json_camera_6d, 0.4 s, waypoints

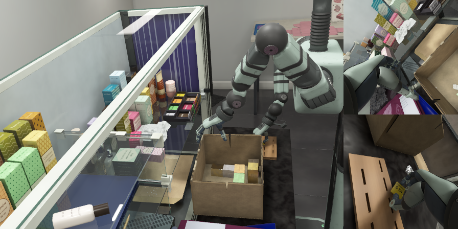R 477 159 1870, 12 88 47, -94 25 -23, 18, tips 14 17 91, 14 59 92, 5 37 54, -8 35 49. L 157 92 1347, 10 88 46, 96 2 -26, 81, tips 13 10 103, 18 -89 104, 3 -89 105, -11 -90 102. Base. Camera 1093, -11 -88 -46
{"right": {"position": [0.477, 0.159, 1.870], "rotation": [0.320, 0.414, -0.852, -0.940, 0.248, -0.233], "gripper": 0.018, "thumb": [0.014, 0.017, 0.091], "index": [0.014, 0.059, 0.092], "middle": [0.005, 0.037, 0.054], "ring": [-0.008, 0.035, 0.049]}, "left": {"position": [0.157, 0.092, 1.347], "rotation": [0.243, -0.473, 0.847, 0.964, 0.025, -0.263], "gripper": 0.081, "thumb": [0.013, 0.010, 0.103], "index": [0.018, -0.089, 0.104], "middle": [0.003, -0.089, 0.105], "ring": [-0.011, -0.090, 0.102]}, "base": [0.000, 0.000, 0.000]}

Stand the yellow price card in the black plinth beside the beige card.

{"right": {"position": [0.485, 0.159, 1.870], "rotation": [-0.133, 0.484, -0.865, -0.984, 0.038, 0.173], "gripper": 0.003, "thumb": [0.014, 0.021, 0.090], "index": [0.015, 0.054, 0.090], "middle": [0.005, 0.037, 0.054], "ring": [-0.008, 0.035, 0.049]}, "left": {"position": [0.157, 0.092, 1.347], "rotation": [0.243, -0.473, 0.847, 0.964, 0.024, -0.264], "gripper": 0.081, "thumb": [0.013, 0.010, 0.103], "index": [0.018, -0.089, 0.104], "middle": [0.003, -0.089, 0.105], "ring": [-0.011, -0.090, 0.102]}, "base": [0.000, 0.000, 0.000]}
